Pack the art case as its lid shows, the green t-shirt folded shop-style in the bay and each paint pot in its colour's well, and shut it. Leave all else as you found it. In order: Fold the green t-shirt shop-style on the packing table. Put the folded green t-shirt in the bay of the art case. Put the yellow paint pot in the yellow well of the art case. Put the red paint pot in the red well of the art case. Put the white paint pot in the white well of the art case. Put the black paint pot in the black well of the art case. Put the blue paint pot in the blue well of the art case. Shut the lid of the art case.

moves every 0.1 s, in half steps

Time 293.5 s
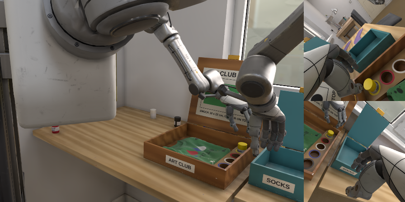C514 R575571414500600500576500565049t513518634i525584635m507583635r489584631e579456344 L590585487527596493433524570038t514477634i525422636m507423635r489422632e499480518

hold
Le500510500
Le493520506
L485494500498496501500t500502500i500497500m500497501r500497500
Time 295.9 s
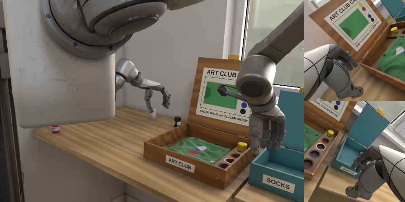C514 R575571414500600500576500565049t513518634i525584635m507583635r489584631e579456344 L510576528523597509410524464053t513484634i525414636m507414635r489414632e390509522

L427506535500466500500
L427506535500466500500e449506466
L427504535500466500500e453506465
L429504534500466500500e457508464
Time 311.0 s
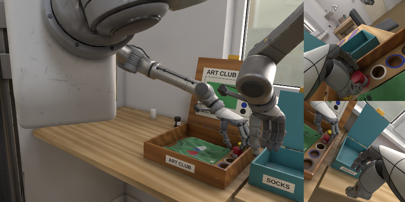C514 R575571414500600500576500565049t513518634i525584635m507583635r489584631e579456344 L582597477518597484428524565037t514476633i525424635m507422635r489429632e476522524

L498462499i500498500r500496500
L497456497r500493500
L496454499e503472510
L497456497m500499500
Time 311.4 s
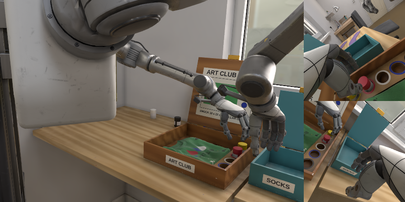C514 R575571414500600500576500565049t513518634i525584635m507583635r489584631e579456344 L581588477518597484428524565037t514477634i525423635m507423635r489422632e475517526

L499466496
L499484496
hold
hold
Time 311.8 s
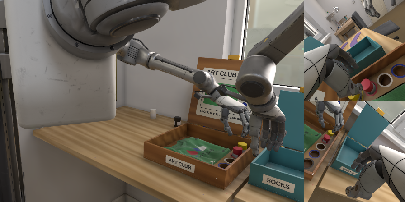C514 R575571414500600500576500565049t513518634i525584635m507583635r489584631e579456344 L581585477518597484428524565038t514477634i525423635m507422635r489422632e475514527

L466484520499488498500t499504500i499495500m500496500r500496500
L433470542499478498500t499508500i499492500m500492500r500492500
L418468550497474497500
L421476551497472497500
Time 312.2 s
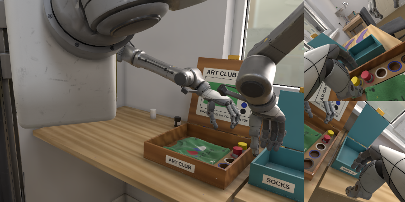C514 R575571414500600500576499565049t513518634i525584635m507583635r489584631e579456344 L569580486522597486419526552052t513483634i524415635m507415635r489414632e460511532

L426488556499470498500
L429494557500468500500
L427496558500468500500
L423496561499468498500
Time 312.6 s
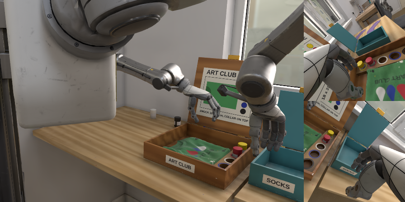C514 R575571414500600500576500565049t513518634i525584635m507583635r489584631e579456344 L554578499525596491409526532053t513484633i524415635m507414635r489414632e437515534

L422496561499468498500
L421498559499468498500
L425500558499470498500
L429500559500470500500
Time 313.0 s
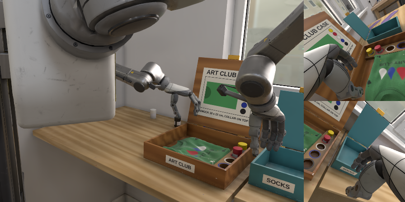C514 R575571414500600500576500565049t513518634i525584635m507583635r489584631e579456344 L538578513528596496405528510053t513484633i524415635m507414635r489414632e416517530

L430500561502470499500
L431502565502470499500
L436504570502472499500
L442506576501472498500
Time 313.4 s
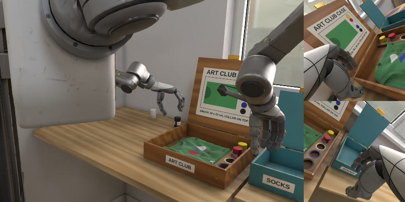C514 R575571414500600500576500565049t513518634i525584635m507583635r489584631e579456344 L525578529529596503405529490053t513484633i524415635m507414635r489414632e401517525

L448506583501472498500
L451504586502472499500
L454504590502472499500
L456506589502472499500
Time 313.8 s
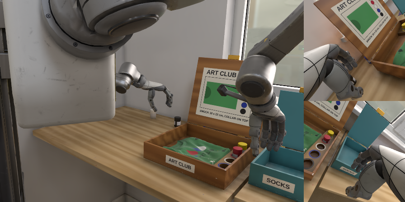C514 R575571414500600500576500565049t513518634i525584635m507583635r489584631e579456344 L515580549529595508409530470053t513484633i524415635m507414635r489414632e393519521

L462506585502472499500
L465504582504472499500
L468504586504476499500
L473506590502478499500
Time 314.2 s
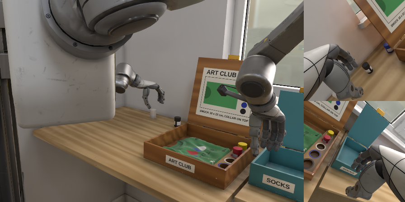C514 R575571414500600500576500565049t513518634i525584635m507583635r489584631e579456344 L509581568528595514416531455053t513484633i524415635m507414635r489414632e391522518

L479508595500480500500
L485510596502482499500
L489512596502482501500
L495516595502480501500
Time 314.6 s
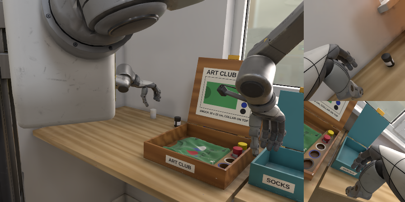C514 R575571414500600500576500565049t513518634i525584635m507583635r489584631e579456344 L506584590525595518423531444053t513484633i524415635m507414635r489414632e397523521

L500518589502480499500
L502522582502482499500
L506528573502488501500
L508536560502492501500
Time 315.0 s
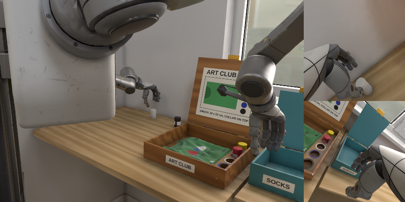C514 R575571414500600500576499565049t513518634i525584635m507583635r489584631e579456344 L507591608523595520430531436054t513484633i524415635m507414635r489414632e410527525

L506530538
L502520516
hold
hold
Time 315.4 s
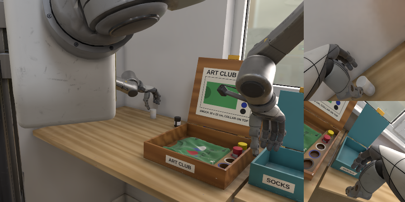C514 R575571414500600500576500565049t513518634i525584635m507583635r489584631e579456344 L507595612523595521430531435054t513484633i524415635m507414635r489414632e416529526

hold
hold
L499508496
L498518494
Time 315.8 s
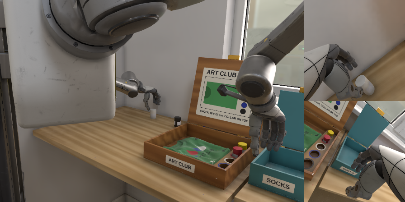C514 R575571414500600500576500565049t513518634i525584635m507583635r489584631e579456344 L507597612523595521430531435054t513484633i524415635m507414635r489414632e417530525

L498522494
L497522497
L497522497
L497516497
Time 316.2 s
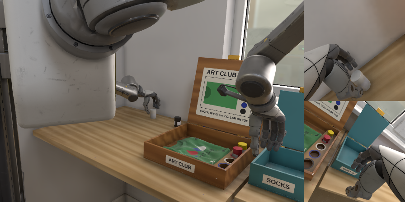C514 R575571414500600500576500565049t513518634i525584635m507583635r489584631e579456344 L507602612523595521430531435054t513484633i524415635m507414635r489414632e418533524

L499512496
L501508496
hold
hold
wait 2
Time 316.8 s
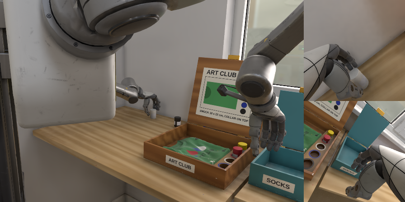C514 R575571414500600500576500565049t513518634i525584635m507583635r489584631e579456344 L507604611523595521430531435054t513484633i524415635m507414635r489414632e420535523

L499498496t500498500i500501500m500501500r500502500
L500498494t501495500i500505500m500505500r500506500
Lt501491500i500508500m500508500r500509500
Lt502489500i500510500m500510500r500510500
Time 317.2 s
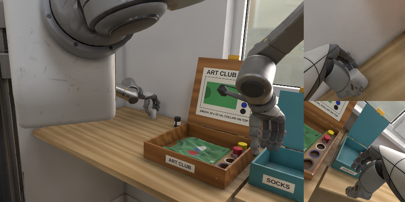C514 R575571414500600500576500565049t513518634i525584635m507583635r489584631e579456344 L507604611522595521430531435041t514478634i524421635m507420635r489421632e419535523

Lt501494500i500506500m500506500r500505500
Lt500498500i500501500m500501500r500504500
Lt500493499i500503499m500502499r500504500
Lt501489498i500506499m500503499r500503500
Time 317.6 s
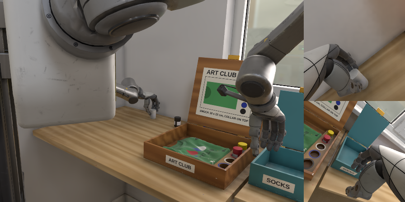C514 R575571414500600500576500565049t513518634i525584635m507583635r489584631e579456344 L507604611522595521430531435031t515472634i524425635m507424635r489427632e419535523

Lt500490498r500503500
Lt500491498i500506499m500505499
Lt500491498r500502500
Lt500490498i499506499m499505499
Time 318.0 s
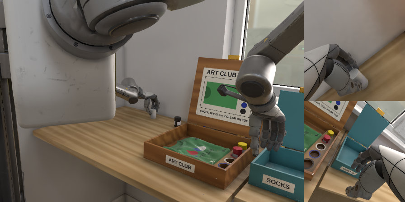C514 R575571414500600500576500565049t513518634i525584635m507583635r489584631e579456344 L507604611523595521430531435030t515472634i525427635m507425635r489430632e419535523

Lt500489498i499506499r500502500
L497492497t501488497m500505499
L497486497t501488497i499507498
L497476497t501487497m500506499
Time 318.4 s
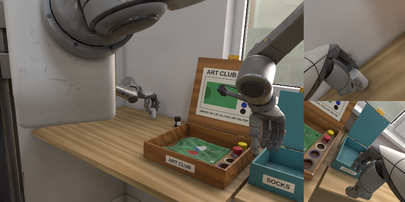C514 R575571414500600500576500565049t513518634i525584635m507583635r489584631e579456344 L507603611522595521430531435029t515471634i525427635m507425635r489431632e419535523

L497464490t501487497
L495446468500506500500t500487497
L491434446500510500500t500487497
L489440432499514498500t500487497
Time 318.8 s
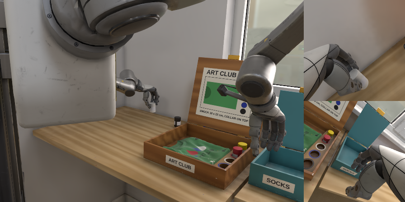C514 R575571414500600500576500565049t513518634i525584635m507583635r489584631e579456344 L506591604523595521428531439029t515472634i524427635m506426635r489431632e410529524

L491456424499516498500t500487497
L495470416498518501500t500487497
L498478409498520501500t500487497
L500480404498522501500t500487497
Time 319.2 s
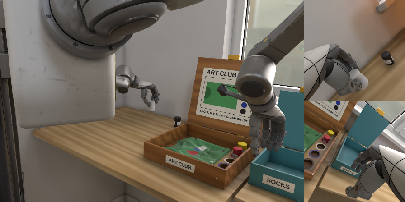C514 R575571414500600500576500565049t513518634i525584635m507583635r489584631e579456344 L505585585526595517420531449029t515472634i524427635m506426635r489431632e397523521

L504482401498522499500t500487497
L508482400499522498500t500487497e471476493
L509482400500522500500t500487497e476478496
L516486400498522501500t500487497
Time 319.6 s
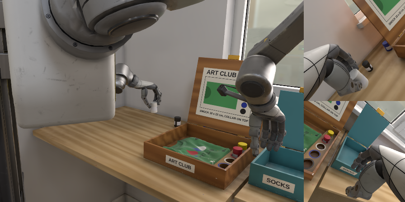C514 R575571414500600500576500565049t513518634i525584635m507583635r489584631e579456344 L507582564528595514413531462029t515472634i524427635m506426635r489431632e389519519

L521488403498524499500t500487497
L527488410498526499500t500487497i500506499
L532492412498528501500t500487497
L535492411498530501500t500487497
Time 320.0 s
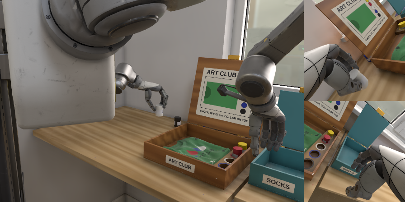C514 R575571414500600500576500565049t513518634i525584635m507583635r489584631e579456344 L513580544530595507407531479029t515472634i525427635m506426636r489431632e389517519

L539492408498530501500t500487497
L541494408500530500500t500487497
L543496409499532498500t500487497
L547498414498532499500t500487497
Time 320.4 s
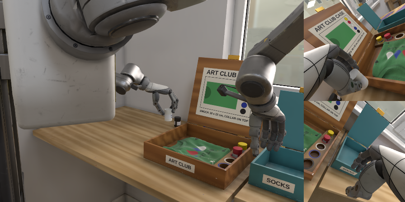C514 R575571414500600500576500565049t513518634i525584635m507583635r489584631e579456344 L522579524531595501405531501029t515471634i525427635m506426636r489431632e396515524

L548496418498530501500t500487497
L549496424498528501500t500487497
L552496427498528501500t500487497i499507499
L557494428500528500500t499487497
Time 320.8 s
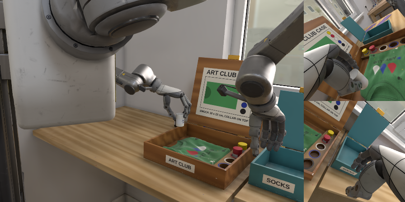C514 R575571414500600500576500565049t513518634i525584635m507583635r489584631e579456344 L533579508530595494407531520028t515471634i525428635m506426636r489431632e409513529

L559494430500528500500t499487497
L561498427498528499500t499487497
L563500427498526499500t499487497
L563502428500526500500t499487497i499506498
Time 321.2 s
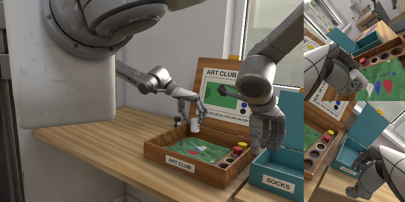C514 R575571414500600500576500565049t513518634i525584635m507583635r489584631e579456344 L546580492528595487413531538028t515472634i525428635m506426636r489431632e426513533

L563502428500526500500t499487497
L566504430500526500500t499487497
L568508431500526500500t499487496
L567508436500524500500t499487496
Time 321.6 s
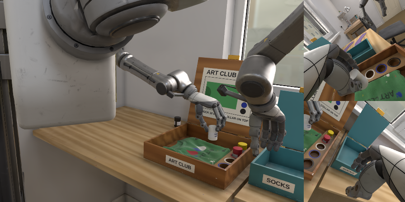C514 R575571414500600500576500565049t513518634i525584635m507583635r489584631e579456344 L561582477525595482422531554028t515472634i525428635m506426636r489431632e449512534

L564512439500522500500t499487496
L561522444500518500500t499487497e613478479
L556532449500514500500t499487497e602490472
L534536466t499487497e566508475
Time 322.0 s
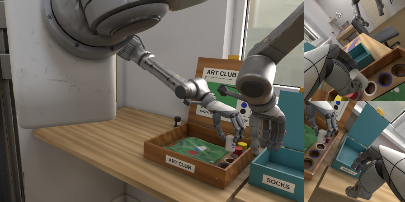C514 R575571414500600500576500565049t513518634i525584635m507583635r489584631e579456345 L573588466522595479429531563028t515472634i525428635m506426636r489431632e472509530

L512536482t499487497
L498530494t499487497
L495522497t499487497
L497514497t499487497
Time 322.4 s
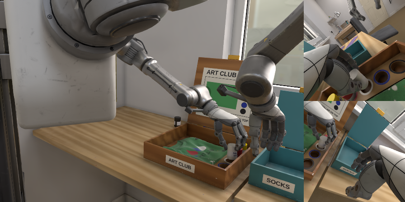C514 R575571414500600500576499565049t513518634i525584635m507583635r489584631e579456344 L574595465522595479429531563028t515472634i525428635m506426636r489431632e475513528

L499508496t499487497
Lt499487497
Lt499487497
L498498499t499487497
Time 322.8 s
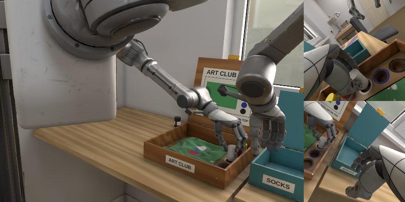C514 R575571414500600500576500565049t513518634i525584635m507583635r489584631e579456344 L574596465523595479429531563028t515472634i525428635m506426636r489431632e475514527

Lt499487497
Lt499487497m501506498
Lt499487497
L495498497t499487497
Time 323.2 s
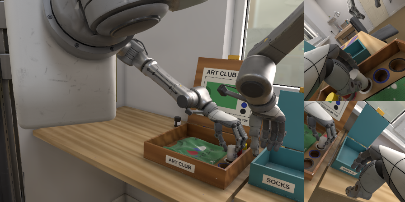C514 R575571414500600500576500565049t513518634i525584635m507583635r489584631e579456344 L574596466523595479429531563028t515472634i525428635m507426635r489431632e475514527

L493500498t499487496m500505498
L493500498t499487497
L497502497t499487497
L497506497t499487497
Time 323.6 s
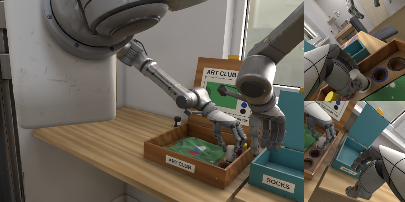C514 R575571414500600500576500565049t513518634i525584635m507583635r489584631e579456344 L573597466523595479429531563028t515472634i525428635m507426635r489431632e474514527

L497508497t499487497
L497510497t499487497
L499510496t499487497
L499510496t499487497
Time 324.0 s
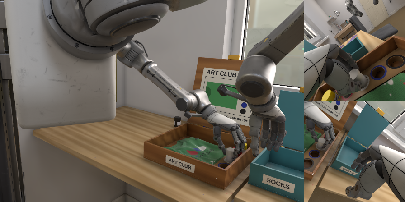C514 R575571414500600500576500565049t513518634i525584635m507583635r489584631e579456344 L573599466523595479429531563028t515472634i525428635m507426635r489431632e475515527

L499510496t499487497
L498510494t499487497
L496506495t499487497
L497504497t499486497
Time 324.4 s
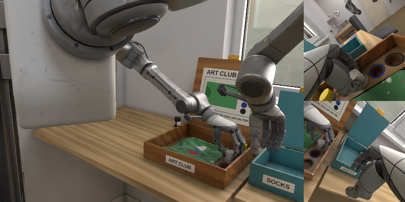C514 R575571414500600500576499565049t513518634i525584635m507583635r489584631e579456344 L573601466523595479429531563028t515472634i525428635m507426635r489431632e475516526

Lt499486497
L499498496502500499500t499486496m500504499
Lt499486496
Lt499486496
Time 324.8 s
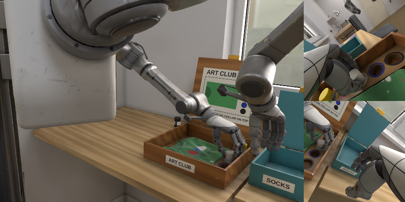C514 R575571414500600500576500565049t513518634i525584635m507583635r489584631e579456344 L573602466523595479429531563028t515472634i525428635m507426635r489431632e475517526

Lt499490497i499504499m500503499
Lt500497500i500501500m500501500
Lt500501500i500499500m500499500
L497496497r500499500
Li500499500m500498500r500498500
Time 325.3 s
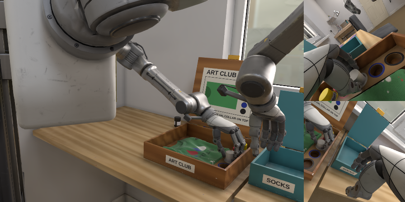C514 R575571414500600500576500565049t513518634i525584635m507583635r489584631e579456344 L573601466523595479429531563031t515474634i525427635m507426635r489431632e475517526

L498496499t500500499i500499500m500498500
L498494499t500502500i500497500m500496500r500496500
L497488497t500503500m500496500r500497500
L496480495t500502500
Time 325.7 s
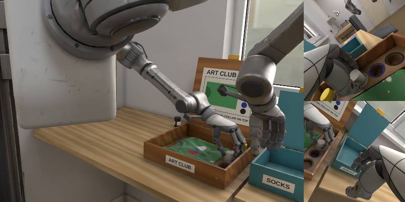C514 R575571414500600500576500565049t513518634i525584635m507583635r489584631e579456344 L573600466523595479429531563036t514475634i525424635m507422635r489427632e474517527

L497472497m500499500
L495466497m500501500r500498500
L497460497i500499500r500495500
L497456497m499501500
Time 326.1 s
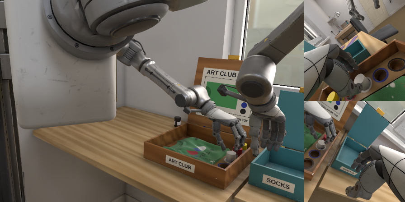C514 R575571414500600500576500565049t513518634i525584635m507583635r489584631e579456344 L573594466523595480429531563037t514476634i525424635m507422635r489425632e473513528

L497452497
L498456499
L497474497
hold
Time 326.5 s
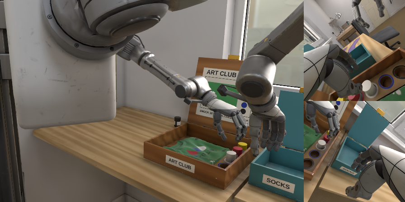C514 R575571414500600500576500565049t513518634i525584635m507583635r489584631e579456344 L573585467523595480429531563037t514476634i525423635m506422635r489422632e472508530

L499498496
hold
L494496500t500503500i500497500m500497500r500497500
L470486521500494500500t499506500i500493500m500494500r500494500
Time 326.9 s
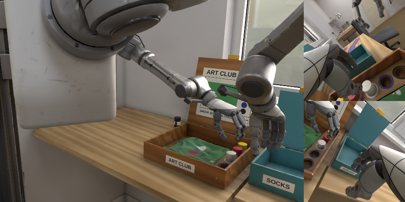C514 R575571414500600500576500565049t513518634i525584635m507583635r489584631e579456344 L572585467523595479429531563038t514476634i525422635m506422635r489421632e471508530

L446476544500488500500t499508500i500492500m500492500r500493500
L432474554500486500500m500495500
L433478556500484500500
L437486557498480501500
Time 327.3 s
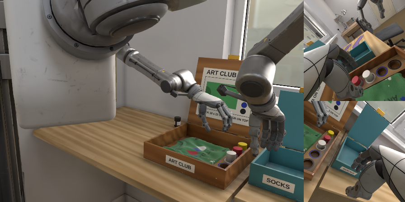C514 R575571414500600500576499565049t513518634i525584635m507583635r489584631e579456344 L560580478525595482423531556053t513484634i525415635m506415635r489414632e453507535

L438492559498478501500
L439496563500478500500
L440496567500476500500
L440496567501474502500
